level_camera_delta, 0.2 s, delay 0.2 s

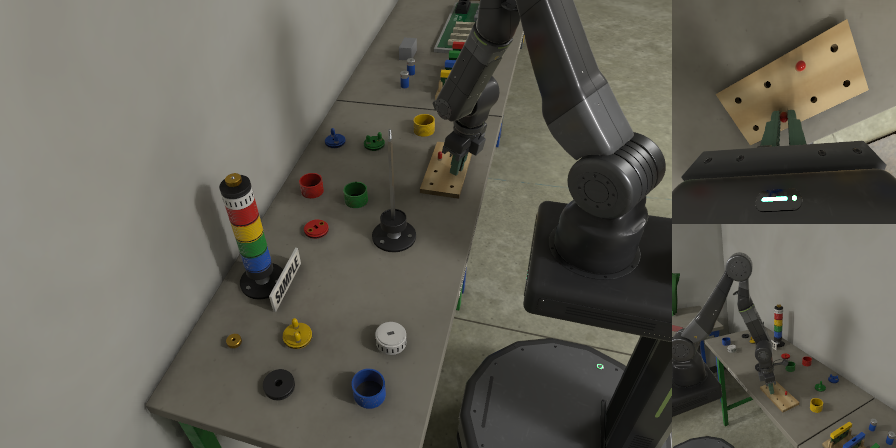R 211 877 1096, -13 99 11, 67 0 75, 11. Base. Camera 911, -7 69 72, 99 10 0

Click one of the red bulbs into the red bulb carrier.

R500491500500500500489 B500500500
